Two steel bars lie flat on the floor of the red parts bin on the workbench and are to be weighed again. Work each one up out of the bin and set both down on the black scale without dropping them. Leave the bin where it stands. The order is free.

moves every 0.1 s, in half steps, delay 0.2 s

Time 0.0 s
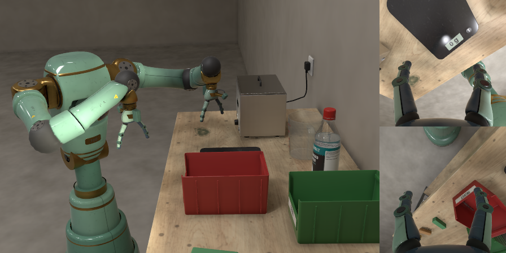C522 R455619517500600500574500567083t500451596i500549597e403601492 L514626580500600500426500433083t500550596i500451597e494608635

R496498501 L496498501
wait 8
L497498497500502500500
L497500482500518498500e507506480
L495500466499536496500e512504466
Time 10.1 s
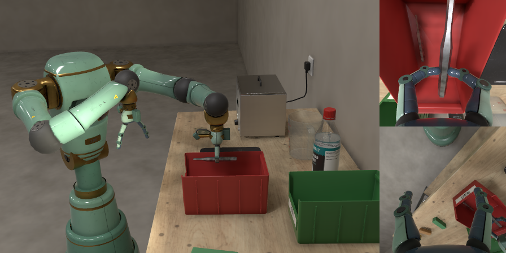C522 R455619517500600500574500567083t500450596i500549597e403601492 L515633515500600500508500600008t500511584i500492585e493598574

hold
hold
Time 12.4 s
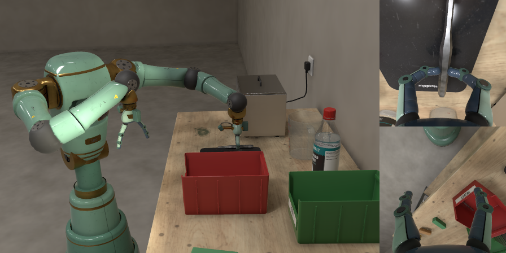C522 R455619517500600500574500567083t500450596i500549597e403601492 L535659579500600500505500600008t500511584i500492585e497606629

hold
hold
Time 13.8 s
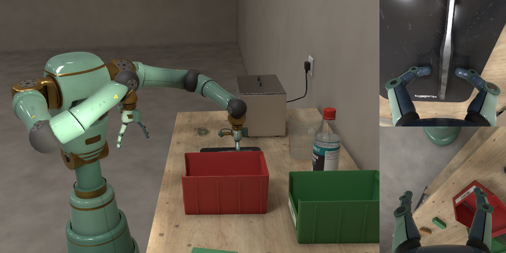C522 R455619517500600500574500567083t500450596i500549597e403601492 L535663579500600500505500600030t500521585i500480585e497607629

L498472500t500499500
L496450499e502482501
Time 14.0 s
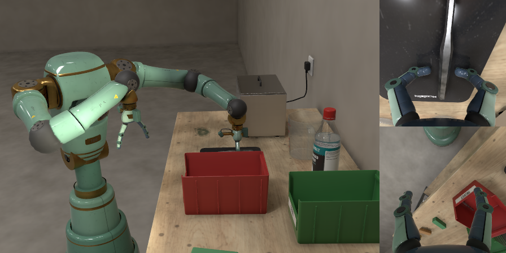C522 R455619517500600500574500567083t500450596i500549597e403601492 L535663579500600500505500600029t500521585i500480585e497607629

L495426497500504498500e505470503
L492410485499508494500t500511501i500488503e504476499
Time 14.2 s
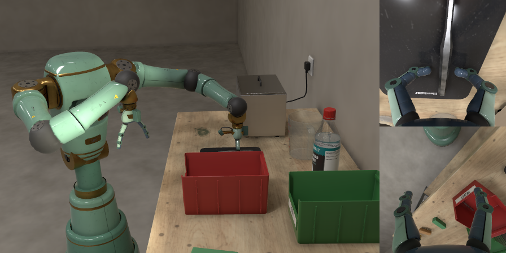C522 R455619517500600500574500567083t500450596i500549597e403601492 L535659579500600500505500600029t500520585i500480585e497605629

L489404472498510492500t500516508i500478512e507480488
L484410453498510492500t500518511i500482511
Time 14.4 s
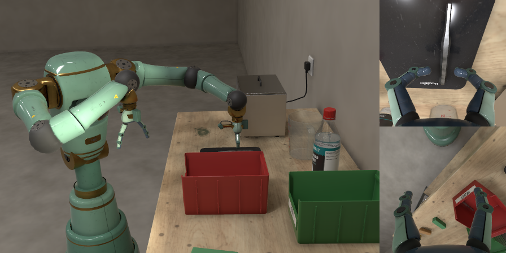C522 R455619517500600500574500567083t500450596i500549597e403601492 L535651579501600499507501600029t500520585i500480585e497602630

L478424431498512492500t500513509i500487507
L474442416500512492500t500507504
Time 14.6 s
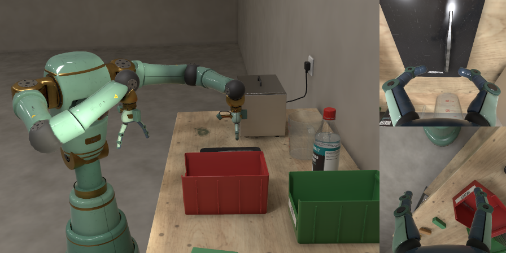C522 R455619517500600500574500567083t500450596i500549597e403602492 L534641575504600498511501599056t500532590i500465593e498600628

L472458406500512492500t500504501
L470474400498512492500
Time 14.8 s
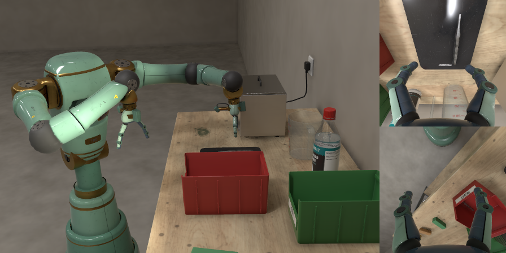C522 R455619517500600500574500567083t500450596i500549597e403601492 L532633567507600498516501599072t500541596i500458596e500600621

L470486398498512490500
L468494399498512490500
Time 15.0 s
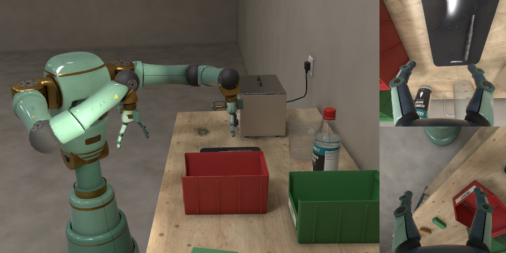C522 R455619517500600500574500567083t500450596i500549597e403601492 L530630556510599497520501598075t500543597i500457597e501600613

L468498399498512492500
L468498399498512492500
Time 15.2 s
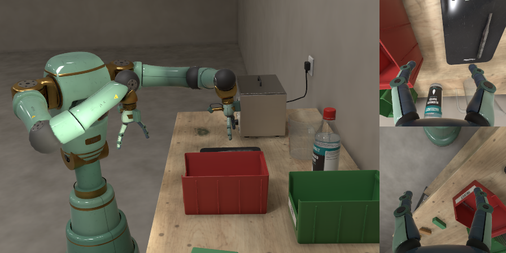C522 R455619517500600500574500567083t500450596i500549597e404601492 L527629545513599496524501597076t500543596i500457597e501600603

L467498397498512492500
L470500400498510492500
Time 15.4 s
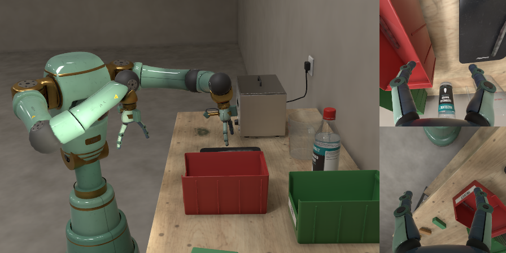C522 R455619517500600500574500567083t500450596i500549597e404601492 L524629534515599495529501596076t500543596i500457597e500600594

L472504406498510492500
L476506422498510492500
